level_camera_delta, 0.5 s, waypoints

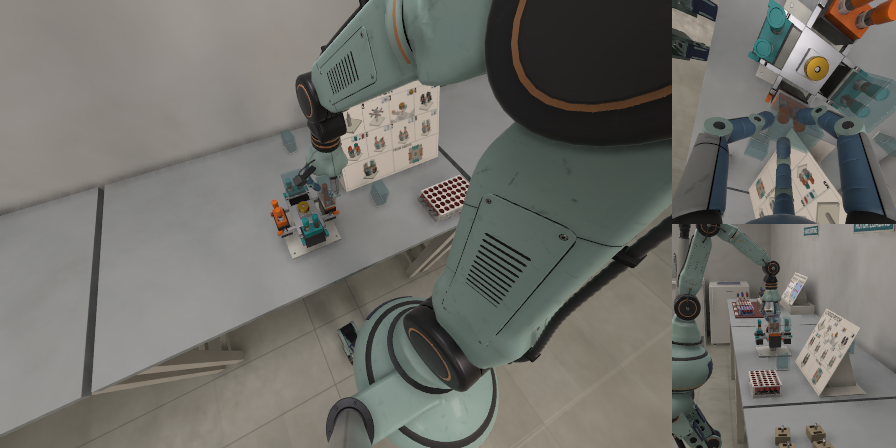R -22 467 378, -1 100 3, -40 -3 92, 32, tips 0 -21 144, 23 12 145, -22 12 145. Base. Camera 665, 0 87 50, 100 0 0

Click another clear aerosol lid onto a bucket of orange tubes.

R500505500500500500485t500523488i462484474m537484474 B500500500
